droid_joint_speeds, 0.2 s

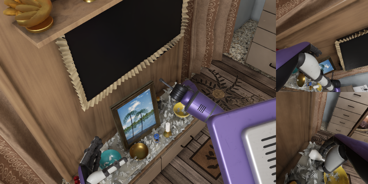R joints 45 16 -15 80 -19 -96 105, 933 -560 52, 35 -2 -94, -7 -100 -1, 62, tips 26 38 217, 42 126 220, 11 126 220, -18 70 116, -37 69 104. L joints 34 39 -33 107 101 -15 49, 816 119 354, 8 -98 17, -98 -4 21, 168, tips 26 18 216, 37 -182 218, 7 -183 219, -22 -184 213, -49 -181 180. Torso joints 178. Camera 229 394 1494, 50 -42 -76, -70 -71 -7

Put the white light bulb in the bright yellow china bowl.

[0.00, -0.01, 0.01, -0.10, 0.00, 0.09, 0.02, 0.63, 0.000, 0.000, 0.000, 0.000, 0.000, 0.000, 0.000, 0.000, 0.000, 0.000, 0.000, 0.000, 0.000, 0.000, 0.000, 0.00, 0.00, 0.00, 0.00, 0.00, 0.00, 0.00, 0.00, 0.000, 0.000, 0.000, 0.000, 0.000, 0.000, 0.000, 0.000, 0.000, 0.000, 0.000, 0.000, 0.000, 0.000, 0.000, 0.000]
